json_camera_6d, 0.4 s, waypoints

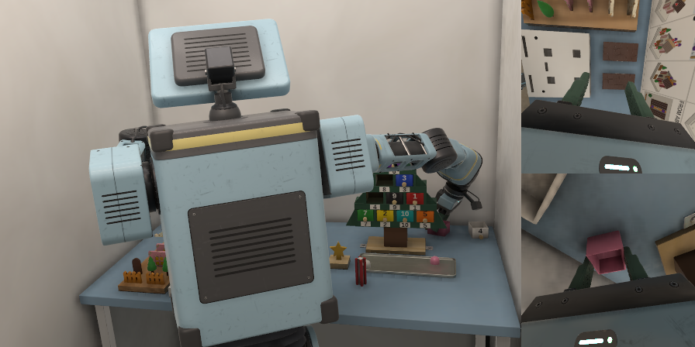R 588 169 1852, -22 84 49, -60 28 -75, 49. L -94 94 1732, -20 89 40, 44 -28 85, 62. Base. Camera 765, -8 -96 -28
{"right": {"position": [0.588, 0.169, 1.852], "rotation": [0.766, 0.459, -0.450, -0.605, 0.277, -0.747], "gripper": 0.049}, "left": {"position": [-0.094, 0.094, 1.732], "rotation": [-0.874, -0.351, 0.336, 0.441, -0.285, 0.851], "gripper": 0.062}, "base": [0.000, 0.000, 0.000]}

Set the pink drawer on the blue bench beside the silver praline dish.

{"right": {"position": [0.594, 0.122, 1.831], "rotation": [0.771, 0.447, -0.454, -0.602, 0.276, -0.749], "gripper": 0.043}, "left": {"position": [-0.094, 0.093, 1.732], "rotation": [-0.874, -0.351, 0.336, 0.441, -0.285, 0.851], "gripper": 0.062}, "base": [0.000, 0.000, 0.000]}
